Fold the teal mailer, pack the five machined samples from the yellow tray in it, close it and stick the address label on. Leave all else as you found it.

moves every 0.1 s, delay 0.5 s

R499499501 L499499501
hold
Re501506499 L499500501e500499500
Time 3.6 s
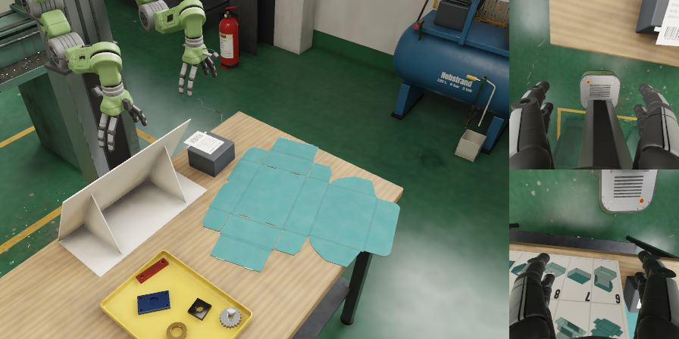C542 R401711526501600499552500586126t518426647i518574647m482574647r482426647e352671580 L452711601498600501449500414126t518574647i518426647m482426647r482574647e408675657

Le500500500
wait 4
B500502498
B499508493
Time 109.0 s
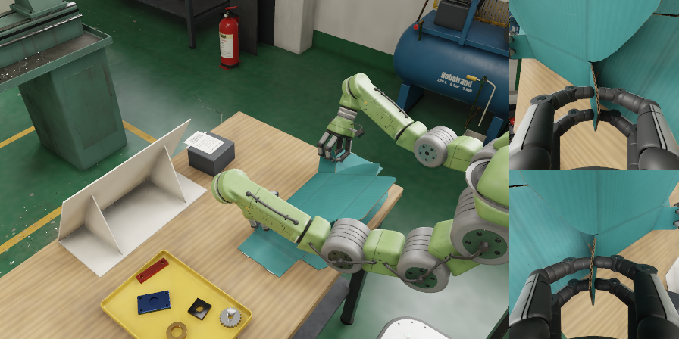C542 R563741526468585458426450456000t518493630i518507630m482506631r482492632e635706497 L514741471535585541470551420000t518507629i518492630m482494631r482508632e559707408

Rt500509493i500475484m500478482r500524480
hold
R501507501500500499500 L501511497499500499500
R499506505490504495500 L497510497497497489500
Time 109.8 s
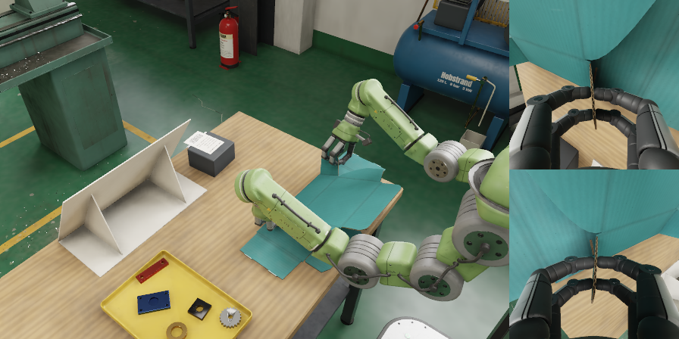C542 R565741524462587469432451445000t519495628i518510630m482506631r482492632e639710491 L517741470523587544458549424000t518505628i518490630m482494631r482508632e564713406

R502502509472520490500 L492504496495480470500
R505504506472522490500 L496505494495479471500
R504504505471522489500 L497505494495479471500
R504503504474524489500e510509510 L499503495494476473500t501488491i500523482m500523484r500478483
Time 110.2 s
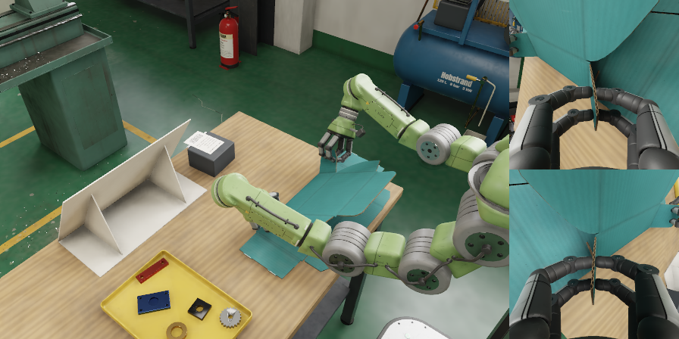C542 R563741528469577445419448473000t519494629i518508631m482507631r482492631e632698504 L513741470548577542488553416000t518506629i518491631m482493630r482508631e551700409

R505502502478527489500t501512490r500521484 L501503495493473476500
R506501500478528489500 L503502495492473477500
R505501499478527490500 L503501496493474477500e521526483
R503501498482526491500 L504501497495474481500
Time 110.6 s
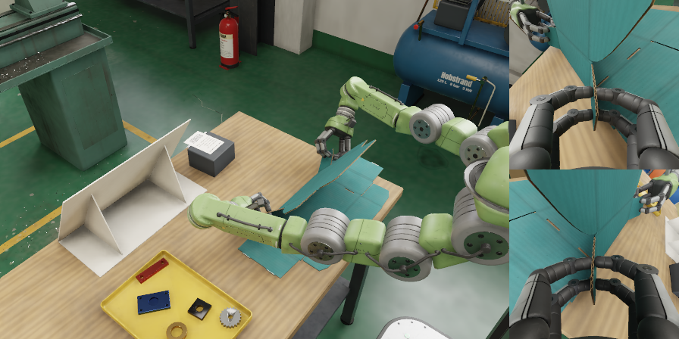C542 R562741531460556428411459518000t518493629i518507631m482507631r482493631e631691514 L509743470563556554533543416000t518507629i518492631m482493631r482507631e540692408

R503500496487525493500 L506500498496474486500
R504499494489525495500 L507498498497475488500
R503498492489523497500t499513490m500478484r500521486 L507498498499477488500t499488490r500478485
R502498494492514499500 L505498499500485492500
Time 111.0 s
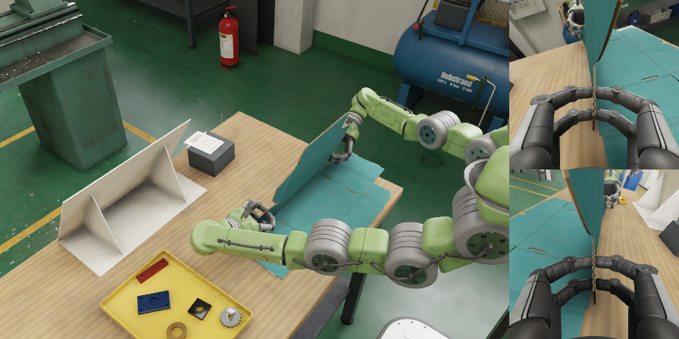C542 R563742532440541431421484560000t519493629i518507631m482507631r482493631e640699510 L509744469556542572572517433000t519507629i518493631m482493631r482507631e546698401

L503499500501494496500
R499501500498501501500
Rt500513488i500478481
hold
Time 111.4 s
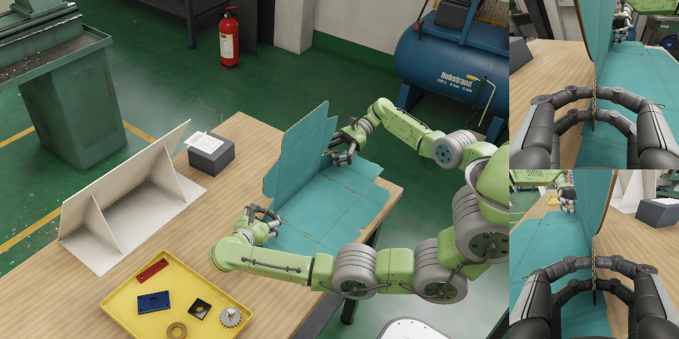C542 R564742531423538449446502584000t519493629i518507631m482507631r482493631e650707495 L510744468536538585592500462000t519507630i518493631m482493631r482507631e563710394

Lt501487489i500522481m500522485r500479486
R501499497499501501500 L502499499502499499500
R501499495497506501500m500478485r500520487 L503498500501494497500
R500499493495512500500 L505498502501489495500
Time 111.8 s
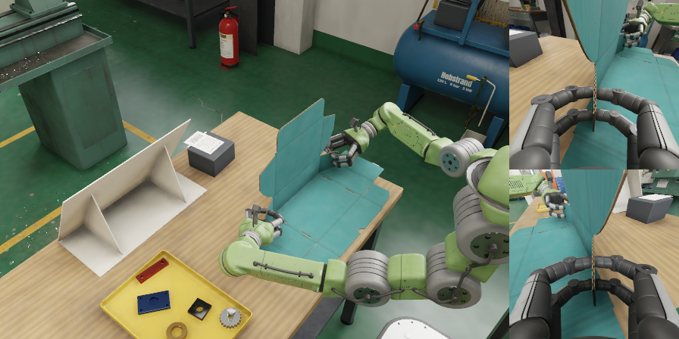C542 R564742531420537452450505587000t518493630i518507631m482507631r482493631e651708493 L510744468532538587594497467000t517507630i518493632m482493631r482507631e566711393

R499498490493517501500 L510498504502484493500
R496498488493519502500 L513498507504480493500t500487488i500523480r500479487
R493500486493520504500t500514487i500478480m500479486r500520488 L516499510506479494500
R489501485493520506500 L517500514507479494500
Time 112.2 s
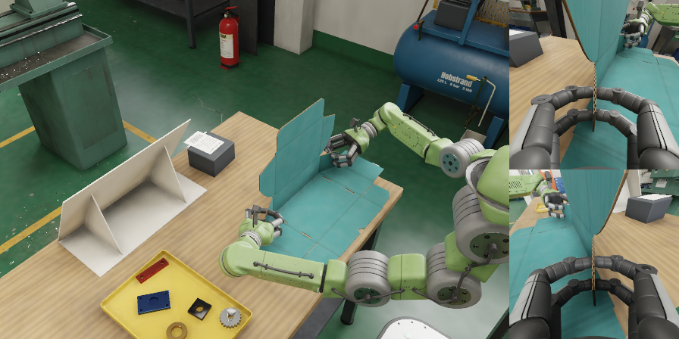C542 R564742531419537455453505588000t518493629i518506631m482507631r482493631e652709491 L510743468529537588595496470000t518507630i518493632m482493631r482507631e568712392

R485502485493520507500 L516501518508479495500t500485486i500523480m500521487
R483501486494520507500m500479488 L515501521508479496500
R482501487495519508500 L514502523508480497500i500523482m500521489r500476483
R483500487496517508500 L513503522508483498500
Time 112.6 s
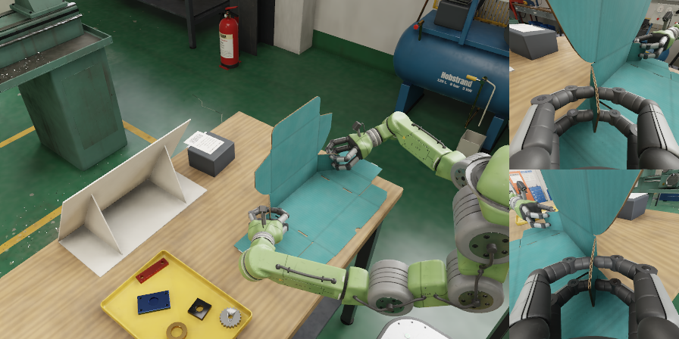C542 R563741528409534475477512597000t518492630i518507631m482507630r482492631e659713477 L513743470508534594599490495000t518508630i518493631m482493630r482508631e584717389

R488500489497511506500t501517485i499477483m499479490 L510503516506489499500t502482483i500523485m500519491r500475480
L506503508502496500500i500521490m500518493r500473479
R502499503500496499500t501518482i499479484r499522485 L498500497498504501500t501482482i500504506r500473477
R509498513502490496500i499482487m499479490 L492499487494511503500t498488491i500501510m500508501r500475477
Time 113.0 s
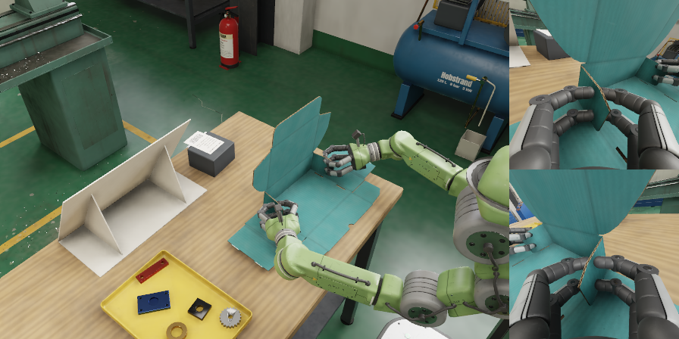C542 R557742524403526500505518598002t517490631i518507629m482508629r482491633e665716464 L517743477480526595596483524003t517511632i518492629m482493629r482510634e601721385

R512497518505487496500 L486498484493513506500
R512496519507488497500i499482487m499478488r499518487 L484499485493512507500
R510497518506490498500t502518482i499482486m499477486r499518487 L484500487494510507500t500486488i500502509m500504503r500473475
R508498515505492499500 L485500489496508507500t501484485i500504507m500504504r500470473
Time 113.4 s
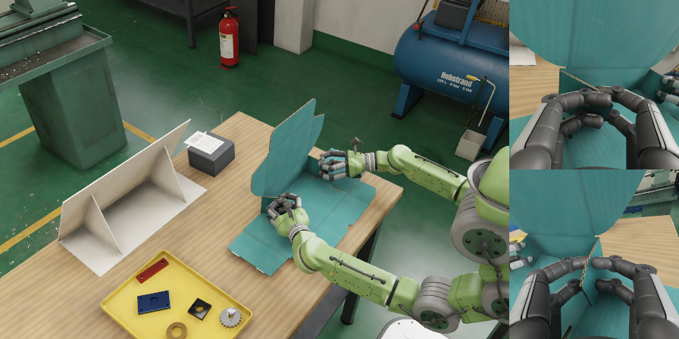C542 R555742523403524508512519597000t518489632i518504628m482508630r482492633e667716461 L518743480473523594593481532000t521506629i518511612m482507618r482507634e604721384

R505499510i499481486m499479485r499520486 L490500492497504505500
R504498505500499501500 L495500495498501503500t500480481m500503505r500467470
Lm500501507r500466469
Ri499482486m499479485r499520486
